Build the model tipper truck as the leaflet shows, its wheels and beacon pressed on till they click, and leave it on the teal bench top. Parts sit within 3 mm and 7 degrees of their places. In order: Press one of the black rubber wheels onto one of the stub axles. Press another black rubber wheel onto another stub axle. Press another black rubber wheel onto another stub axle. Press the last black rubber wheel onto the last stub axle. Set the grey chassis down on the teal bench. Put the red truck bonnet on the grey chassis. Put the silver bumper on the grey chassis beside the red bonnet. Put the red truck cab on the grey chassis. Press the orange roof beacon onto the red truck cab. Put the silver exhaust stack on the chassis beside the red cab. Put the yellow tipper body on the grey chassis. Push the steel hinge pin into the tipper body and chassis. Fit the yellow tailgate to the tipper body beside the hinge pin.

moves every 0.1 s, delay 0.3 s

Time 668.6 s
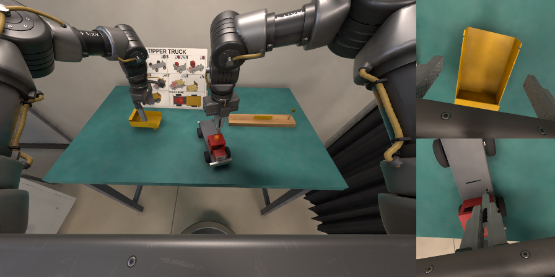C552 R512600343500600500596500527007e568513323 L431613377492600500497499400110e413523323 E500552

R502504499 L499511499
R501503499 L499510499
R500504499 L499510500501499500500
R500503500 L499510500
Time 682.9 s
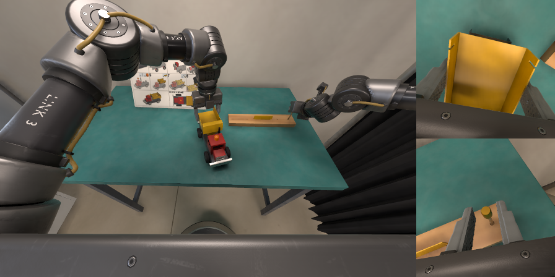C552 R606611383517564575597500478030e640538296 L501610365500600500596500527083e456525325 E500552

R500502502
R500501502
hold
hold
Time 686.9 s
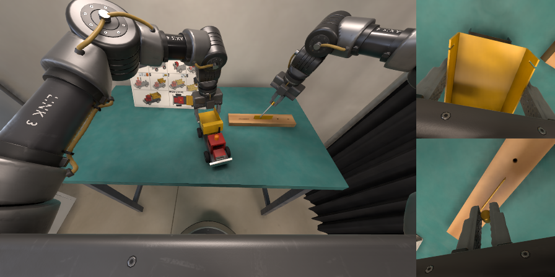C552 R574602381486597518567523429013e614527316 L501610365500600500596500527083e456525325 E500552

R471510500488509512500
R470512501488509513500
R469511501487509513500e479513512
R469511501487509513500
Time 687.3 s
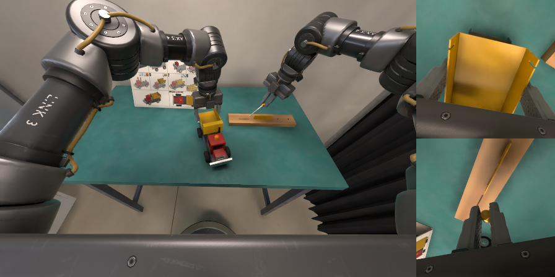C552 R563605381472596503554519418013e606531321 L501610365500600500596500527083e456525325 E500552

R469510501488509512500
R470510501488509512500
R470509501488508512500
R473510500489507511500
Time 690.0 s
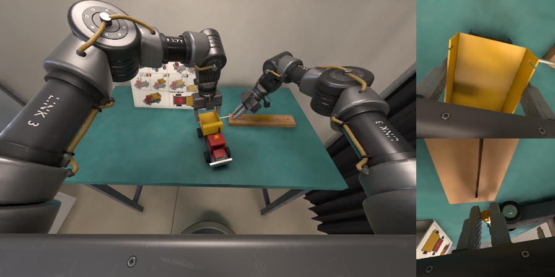C553 R534622380438577482527500404013e586553330 L501612365500600500596500527083e455526325 E500552

hold
hold
hold
hold
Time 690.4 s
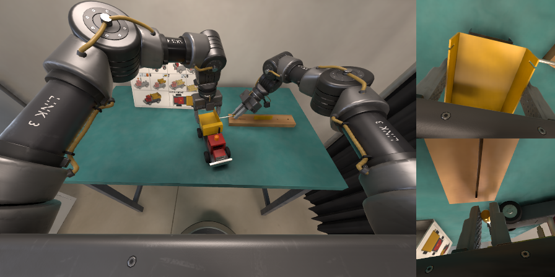C552 R534622380438577482527500404013e586553330 L501612365500600500596500527083e455526326 E500552

hold
L500500500
hold
L499500500
L499500500
hold
L500501500
hold
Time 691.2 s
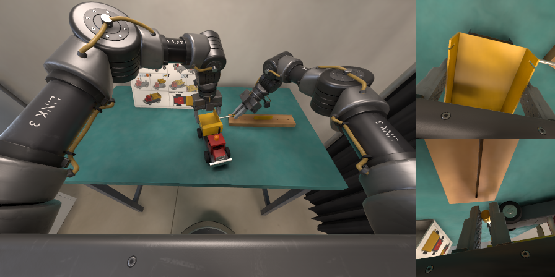C552 R534622380438577482527500404013e586553330 L501612365500600500596500527083e455526326 E500552

hold
L500501500
hold
hold
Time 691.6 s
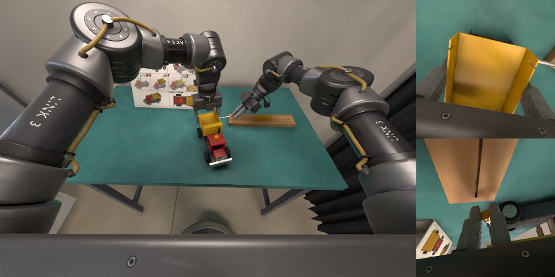C552 R534622380438577482527500404013e586553330 L501613365500600500596500527083e456526326 E500552

hold
hold
L501500500
hold
L501500501
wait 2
L500500499
hold
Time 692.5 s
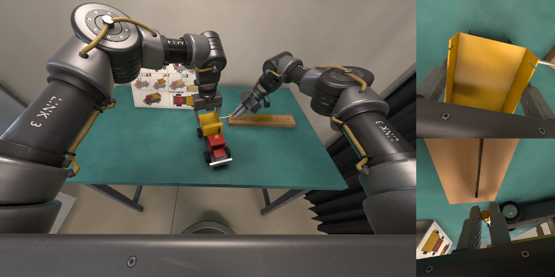C553 R534622380438577482527500404013e586553329 L501613365500600500596500527083e456526326 E500552

hold
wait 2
L500500500
hold
L500501499
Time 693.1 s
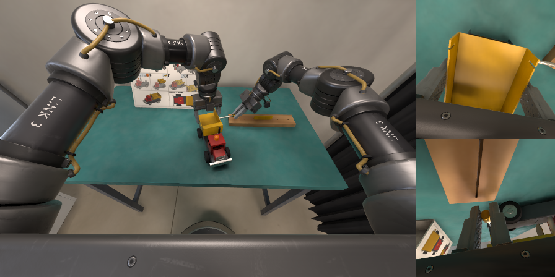C552 R534622380438577482527500404013e586553330 L501613365500600500596500527083e456527326 E500552

L500501499
L500501499
L500501500
hold
L499501500
L499501499
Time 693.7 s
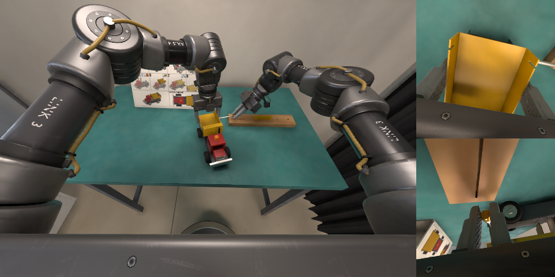C552 R534622380438577482527500404013e586553330 L501614365500600500596500527083e456527326 E500552

L500501499
L500501499
hold
hold
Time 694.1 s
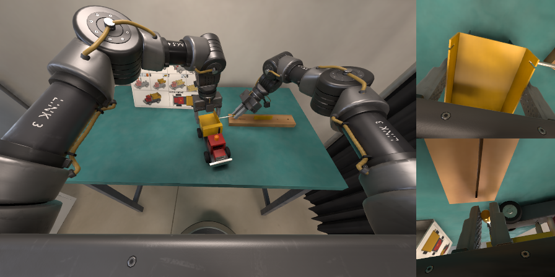C553 R534622380438577482527500404013e586553330 L501614365500600500596500527083e456527326 E500552

hold
L500500500
hold
hold
L500501499
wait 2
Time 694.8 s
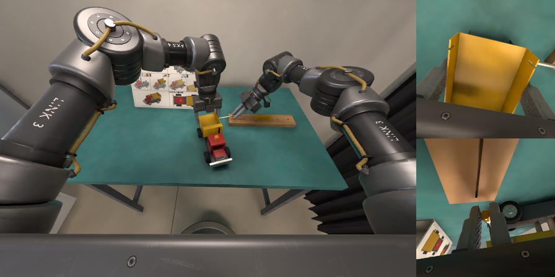C552 R534622380438577482527500404013e586553330 L501615365500600500596500527083e456528326 E500552

L500500500
L500501500
hold
hold
hold
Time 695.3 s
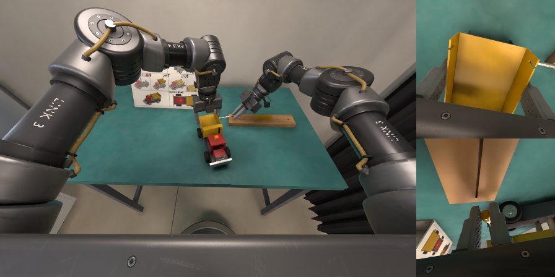C552 R534622380438577482527500404013e586553330 L501615365500600500596500527083e456528326 E500552

hold
L500500499
hold
L500501500
L500502500
hold
L499501499
L499501500
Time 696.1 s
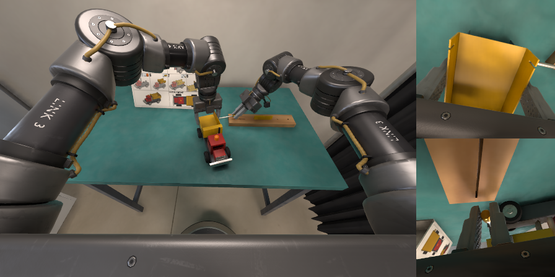C552 R534622380438577482527500404013e586553330 L501616365500600500596500527083e456529326 E500552

L500501500
L500501500
hold
hold
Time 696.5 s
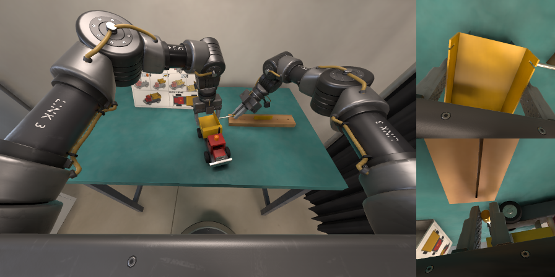C552 R534622380438577482527500404013e586553330 L501617365500600500596500527083e455529326 E500552

hold
L500500500500500500519
hold
hold
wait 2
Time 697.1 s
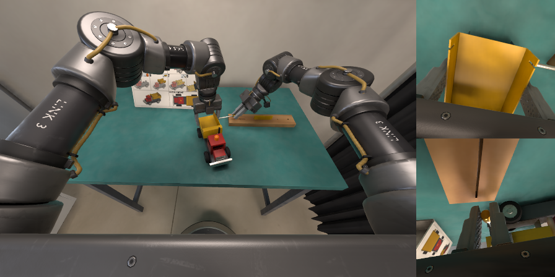C552 R534622380438577482527500404013e586553330 L501617365500600499596500527085e456529326 E500552

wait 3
R498499500 L500495500
R496499500 L500490500
R495499499 L500485500
R495500499500500499500 L499482499
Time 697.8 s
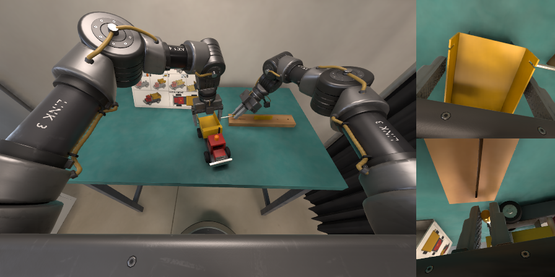C552 R534622380438577482527500404013e586553330 L501617365500600499596500527102e456529326 E500552

R495500498 L499479499
R495499498 L498476499
R495499498501501500500 L496477498
R496500499 L493480498
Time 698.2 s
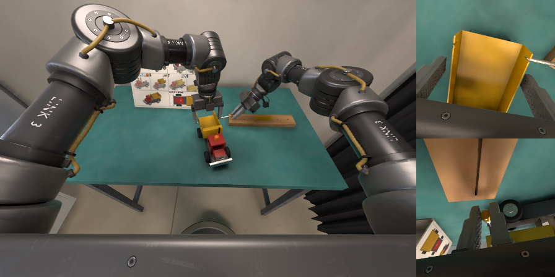C552 R532622380439577482527500404013e585553330 L501611365500600500596500527102e455525325 E500552

R496500499 L492484498e494485495
R496500499 L492487498
R496499499 L493489498e496486495
R497499500 L494490498
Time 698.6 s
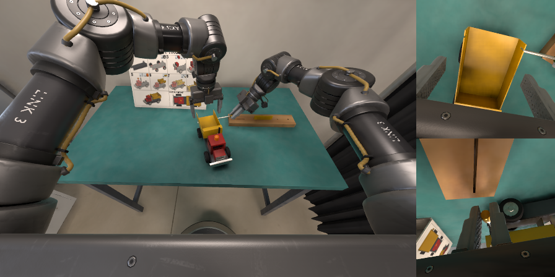C552 R530622380439577484526500404013e586553330 L499602365500600500596500527102e453519324 E500552

R498500500 L495491499
R498500499 L496493498
R498500499 L496494498
R498500499 L497495499
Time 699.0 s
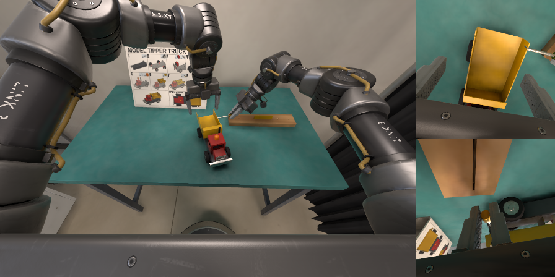C552 R529621380439577484526500404013e586553330 L497598364500600500596500527102e451514322 E500552

hold
hold
hold
hold
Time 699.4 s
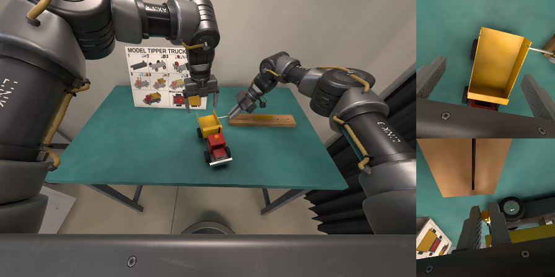C552 R528621379439577484526500404013e586553329 L495595364500600500596500527102e450512322 E500552

hold
R500500500499499500500 L500499499500500500460
R500500499 L500499499500500500460
L500500500500500500460
R500500500 L500500500500500500460
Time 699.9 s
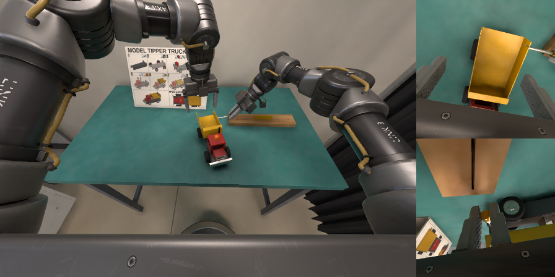C552 R528621379439577483527500404013e586553330 L495595364500600499596500527102e450512322 E500552

R500500500 L500500500500500500460
L500500500500500500460
R499499499 L499500500500500500470
hold
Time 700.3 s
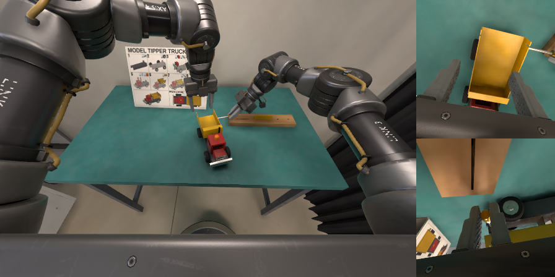C552 R528621379439577482527499404013e585553330 L495595363500600499596500527054e450512322 E500552

R499500499
R498500499
hold
hold
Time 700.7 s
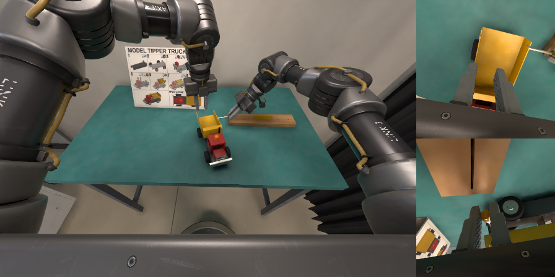C552 R528621379439577482527499404013e585553330 L495595364500600499596500527024e450512322 E500552

R499500499
R498500499
R498500499
R498500500
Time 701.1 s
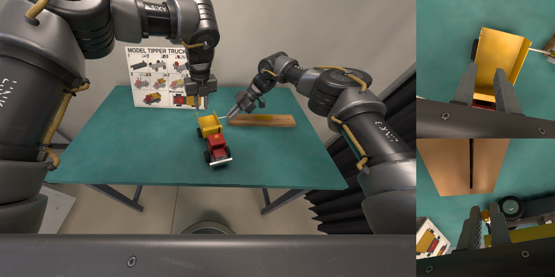C552 R527621379439577482527500404013e585553330 L495595364500600499596500527024e450512322 E500552

R498500500
R498499500
R498499499
hold
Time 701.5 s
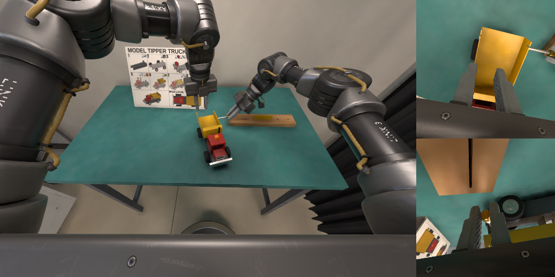C552 R527621379439577482527499404013e585554330 L495595364500600499596500527024e450512322 E500552

hold
hold
R499500500
R497500499
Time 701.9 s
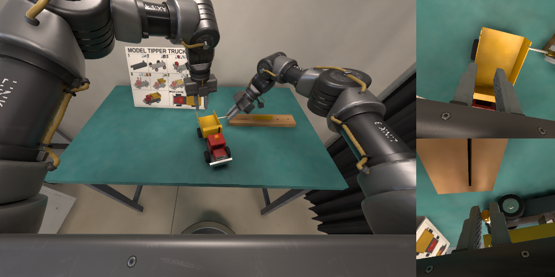C552 R526621378439577482527500404013e585554330 L495595364500600499596500527024e450512322 E500552

R496499499
R496499499
R495499499
R495500498
R494500498
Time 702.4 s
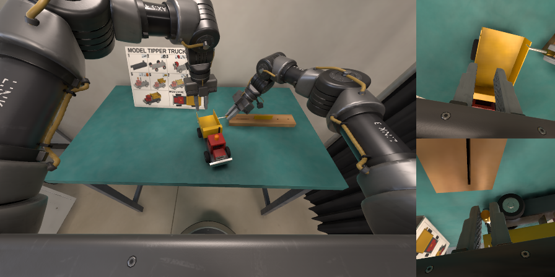C552 R525621378439577482527499404013e585554330 L495595364500600499596500527024e450512322 E500552

R494500498
R493500498
R493500498
R493500498
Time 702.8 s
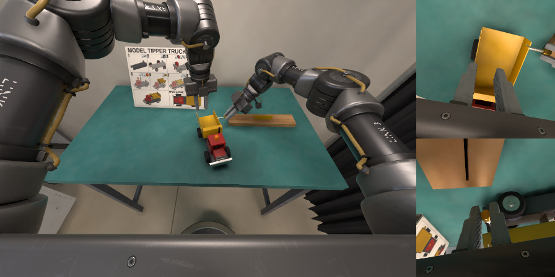C552 R523621378439577482527500404013e584554330 L495595364500600499596500527024e450512322 E500552

R493500498
R493500498
R493500498
R494500498
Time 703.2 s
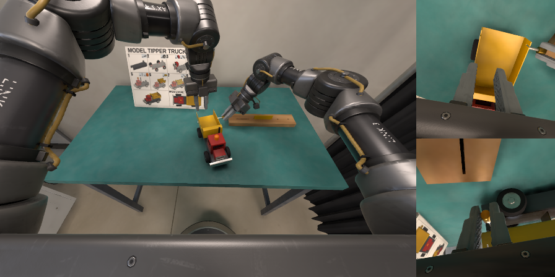C552 R520621377439577482527500404013e584555330 L495595364500600499596500527024e450512322 E500552

R494500498
R494499498
R495499498
R495499498
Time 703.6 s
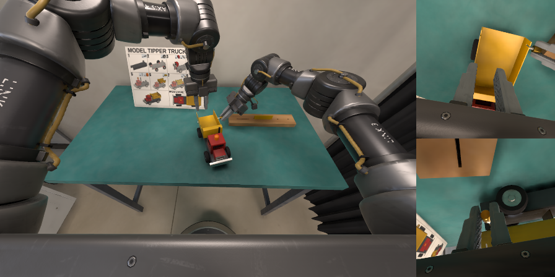C552 R518622376439577482527499404013e583555330 L495595364500600499596500527024e450512322 E500552

R495500498e500497500
R495500498
R496499499
R497500499
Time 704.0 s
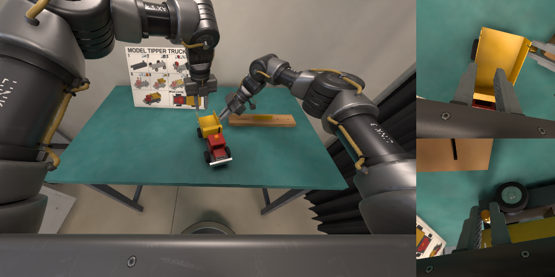C553 R515622375439577482527499404013e583556330 L495596364500600499596500527024e450513322 E500552

R497499499
hold
R498499499
hold
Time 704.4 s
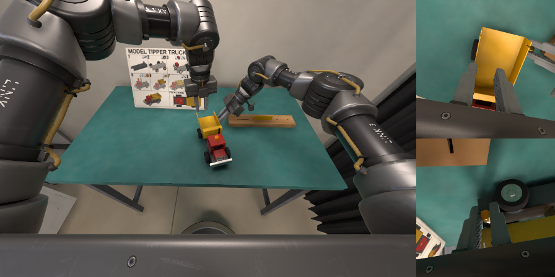C552 R514622375439577482527499404013e582556330 L495596364500600499596500527024e450513322 E500552

R498499500
hold
hold
hold
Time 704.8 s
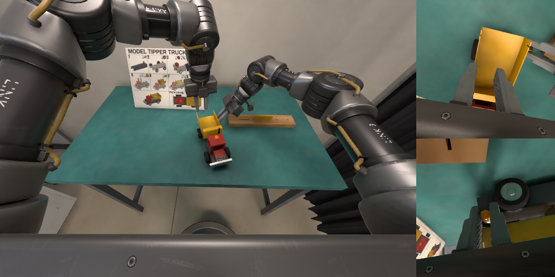C552 R513622375439577482527499404013e582556330 L495596364500600499596500527024e450513322 E500552

hold
R499500500
R499500499
R498500499
hold
R498500499
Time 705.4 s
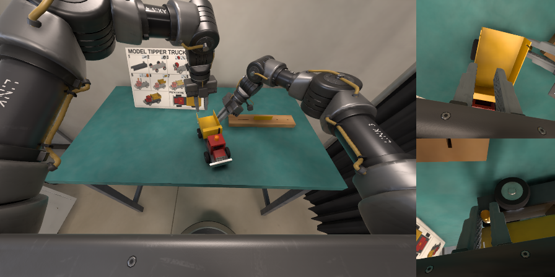C552 R513622375439577482527500404013e582556330 L495596364500600499596500527024e450513322 E500552

R498500499
R498500499
R498500499
R498499499
